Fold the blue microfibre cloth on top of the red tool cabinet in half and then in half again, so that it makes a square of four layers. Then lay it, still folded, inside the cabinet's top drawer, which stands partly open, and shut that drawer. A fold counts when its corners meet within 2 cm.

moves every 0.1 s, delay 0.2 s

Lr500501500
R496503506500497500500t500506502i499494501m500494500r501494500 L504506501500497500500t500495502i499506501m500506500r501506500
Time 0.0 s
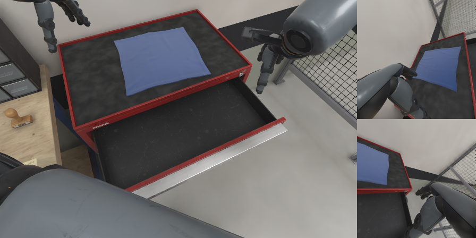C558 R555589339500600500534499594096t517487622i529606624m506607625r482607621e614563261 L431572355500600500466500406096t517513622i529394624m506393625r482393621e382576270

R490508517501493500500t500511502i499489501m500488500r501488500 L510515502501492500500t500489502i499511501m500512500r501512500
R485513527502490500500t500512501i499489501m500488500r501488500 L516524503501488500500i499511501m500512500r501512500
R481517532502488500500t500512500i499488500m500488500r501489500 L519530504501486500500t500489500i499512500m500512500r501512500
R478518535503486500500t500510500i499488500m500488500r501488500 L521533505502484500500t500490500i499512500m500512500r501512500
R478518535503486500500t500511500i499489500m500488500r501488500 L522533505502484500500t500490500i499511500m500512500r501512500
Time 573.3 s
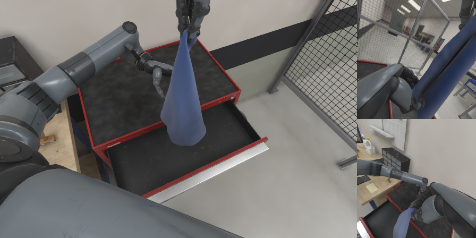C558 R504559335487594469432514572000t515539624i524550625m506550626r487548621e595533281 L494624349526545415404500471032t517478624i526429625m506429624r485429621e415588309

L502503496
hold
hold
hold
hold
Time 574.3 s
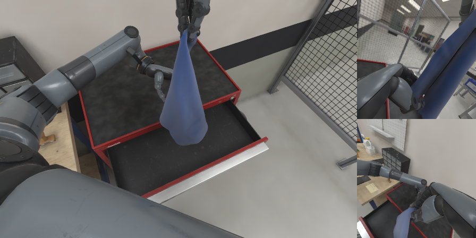C558 R504559335487594469432514572000t515539624i524550625m506550626r487548621e595533281 L495626347526545415404500471032t517478624i526429625m506429624r485429621e415589308

L502499500t500495500i499506500m500504500
L503499500i499506500m500504500r501506500
L503500499t500496500i499506500m500504500r501506500
L503500499t500496500i499506500m500504500r501506500
L503500500i499506500m500504500r501506500
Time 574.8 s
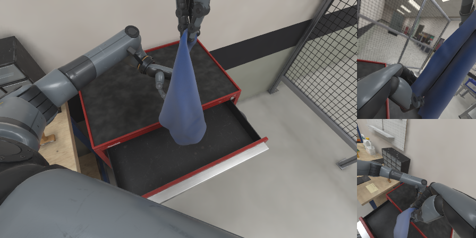C558 R504559335487594469432514572000t515539624i524550625m506550626r487548621e595533281 L496625347525545415404500471024t517473624i525435625m506432624r486434621e415589308

L503499500t500496500i499506499m500504500r501506500
Lt499496500i499507499m500504500r501506500
L502500499t499495500m500504500r501506500
L501500500t500495500i500504500m500504500r501506499
Lt500495500i500504500m500504500r501506499
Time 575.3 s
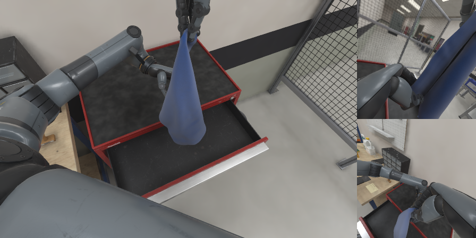C558 R504559335487594469432514572000t515539624i524550625m506550626r487548621e595533281 L497625347525545415404500471011t517468624i524444624m506438624r487443621e416589308

Lt500495500i500504500m500505500r501506500
Lt500494499i500505499m500505500
Lt500493499i500505499m500505500
Lt500495499i500503499m500505500
Lt500497499i500502499m500505500
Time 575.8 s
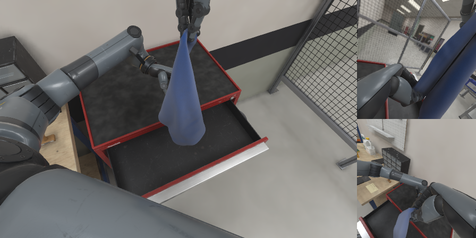C558 R504559335487594469432514572000t515539624i524550625m506550626r487548621e595533281 L497625347526545415404500471001t516464624i524448625m506445624r487452621e416589308

Lm500505500
Lt502484495i499510497m500503498
Lt504470488i499517493m500506496
Lt506460480i498523489m500509493
Li498523489m500510494
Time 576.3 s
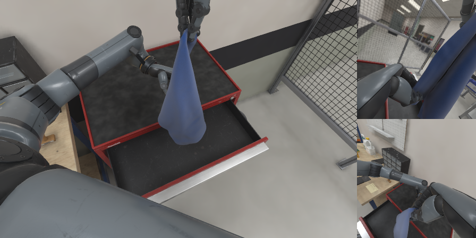C558 R504559335487594469432514572000t515539624i524550625m506550626r487548621e595533281 L497625347526545415404500471000t516464624i524448625m506450625r487453621e416589308

Lt506461480
hold
hold
hold
hold
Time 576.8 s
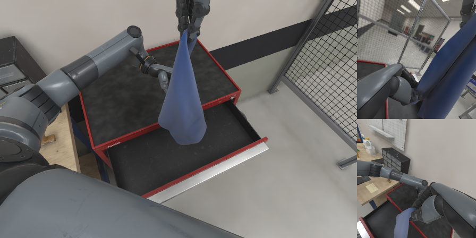C558 R504559335487594469432514572000t515539624i524550625m506550626r487548621e595533281 L497625347526545415404500471000t516462624i524449625m506449624r487453621e416589308

hold
hold
hold
hold
hold
